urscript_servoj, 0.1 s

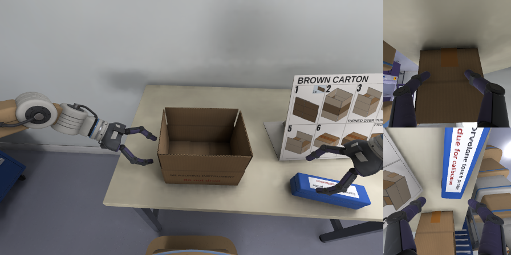R joints 103 79 -114 112 -61 17 -45, 318 -365 96, 6 43 -90, -98 18 2, 86, tips 0 -52 146, 0 51 147. L joints 73 48 -91 94 -39 24 -42, 405 133 90, 1 -78 -62, 100 0 0, 70, tips 0 44 146, 0 -43 147. Torso joints 481. Base. Head 0 50. Camera 99 -1 566, 64 0 -77, 0 -100 0
servoj([1.8009, 1.3741, -1.9829, 1.9560, -1.0616, 0.2941, -0.7829]) # right
rq_move(80) # right
set_thumb([0.000, -0.052, 0.146]) # right
set_index([0.000, 0.051, 0.147]) # right
servoj([1.2717, 0.8405, -1.5799, 1.6361, -0.6851, 0.4144, -0.7359]) # left
rq_move(113) # left
set_thumb([0.000, 0.044, 0.146]) # left
set_index([0.000, -0.043, 0.147]) # left
set_torso([0.481])
set_base([0.000, 0.000, 0.0000])
set_head([-0.0012, 0.8710])

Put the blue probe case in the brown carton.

servoj([1.8527, 1.4569, -1.9616, 2.0132, -1.2283, 0.1885, -0.7825]) # right
set_thumb([0.000, -0.053, 0.146]) # right
set_index([0.000, 0.052, 0.147]) # right
servoj([1.3204, 0.8086, -1.5933, 1.6675, -0.7516, 0.3325, -0.6894]) # left
set_base([0.000, 0.000, -0.0001])
